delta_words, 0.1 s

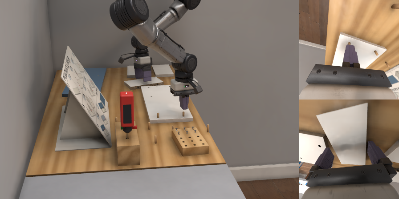R -38 661 2035, 6 99 -15, -39 16 91, 94. L 125 634 1597, 0 100 0, -96 0 -27, 0. Base. Camera 1477, 0 36 93, 100 1 0

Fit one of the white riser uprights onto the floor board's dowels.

R down 8 near 3 L away 1 open 1 B500500500
